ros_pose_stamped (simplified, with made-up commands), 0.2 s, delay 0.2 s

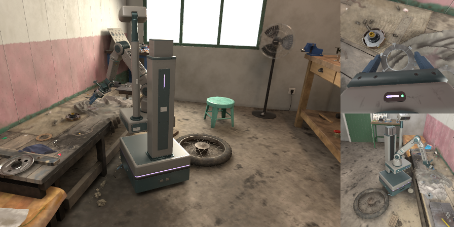R 445 398 111, 9 73 -68, 99 -12 0, 96. Base. Camera -1602 586 750, 85 -39 -35, -40 -91 3
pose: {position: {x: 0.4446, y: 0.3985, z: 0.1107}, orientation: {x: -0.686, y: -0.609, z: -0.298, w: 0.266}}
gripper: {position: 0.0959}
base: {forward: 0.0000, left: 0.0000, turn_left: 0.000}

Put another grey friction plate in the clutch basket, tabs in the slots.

pose: {position: {x: 0.3907, y: 0.4789, z: 0.1026}, orientation: {x: -0.635, y: -0.661, z: -0.274, w: 0.292}}
gripper: {position: 0.0861}
